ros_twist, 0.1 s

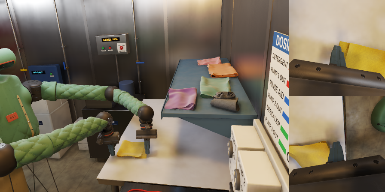R 756 -12 921, 7 6 -100, -98 -17 -8, 0. L 944 27 923, 9 -40 -91, -99 -14 -3, 0. Base. Camera 1285 -1011 1646, -29 89 -34, 96 28 -8

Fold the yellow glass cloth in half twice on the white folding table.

right_twist: {linear: {x: 0.000, y: 0.000, z: 0.000}, angular: {x: 0.00, y: 0.00, z: 0.00}}
right_gripper: {position: 0.000}
left_twist: {linear: {x: -0.002, y: -0.001, z: -0.020}, angular: {x: 0.00, y: 0.00, z: 0.00}}
left_gripper: {position: 0.000}
cmd_vel: {linear: {x: 0.000, y: 0.000}, angular: {z: 0.00}}
